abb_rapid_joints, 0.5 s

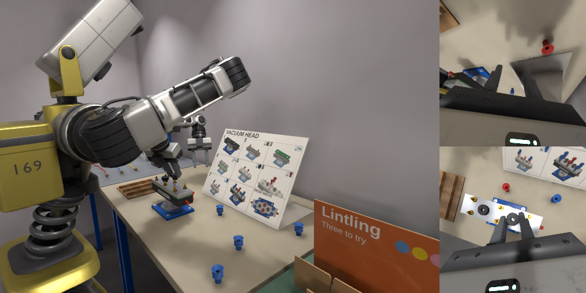R joints 112 12 -108 130 -111 71 104, 337 20 154, 46 16 -87, 34 -94 1, 26. L joints 88 7 -108 16 128 -96 58, 578 158 105, -27 -32 -91, 77 -64 0, 44. Torso joints 408. Base. Camera -137 -681 405, 70 69 -20, 70 -71 -5
T_ROB_R: MoveAbsJ [112.4,12.0,-108.0,130.1,-111.3,71.1,103.9], vmax, fine, tool0;
T_ROB_R: g_MoveTo 25.8;
T_ROB_L: MoveAbsJ [87.8,7.5,-107.9,15.6,127.6,-96.4,57.6], vmax, fine, tool0;
T_ROB_L: g_MoveTo 43.9;
Set_torso [408.3];
Set_base [0.0,0.0,0.0];

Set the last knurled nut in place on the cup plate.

T_ROB_R: MoveAbsJ [111.6,11.3,-109.2,131.0,-114.5,70.5,105.9], vmax, fine, tool0;
T_ROB_R: g_MoveTo 0.0;
T_ROB_L: MoveAbsJ [90.7,22.8,-112.6,44.5,133.9,-61.5,112.9], vmax, fine, tool0;
Set_base [-0.1,0.0,0.0];
